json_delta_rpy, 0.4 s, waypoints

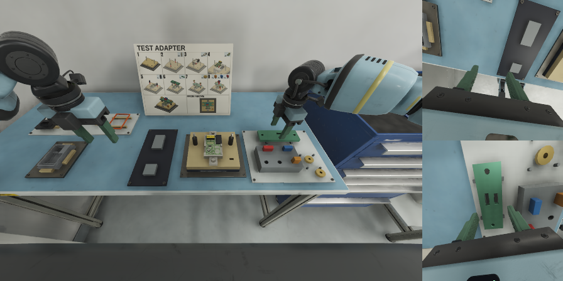R 578 -263 914, 0 0 -100, -99 -14 0, 64. L 455 314 1003, 0 0 -100, 1 -100 0, 62. Base. Head 0 50. Camera 191 0 1306, 64 0 -77, 0 -100 0

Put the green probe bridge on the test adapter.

{"right": {"position": {"x": 3.6, "y": -15.5, "z": -12.4}, "rotation": {"roll": -0.2, "pitch": 0.0, "yaw": -7.9}}, "left": {"position": {"x": 0.1, "y": 0.2, "z": -0.3}}, "base": {"forward": -0.1, "left": -0.1, "turn_left": 0.0}, "head": {"pan": 0.1, "tilt": -0.1}}
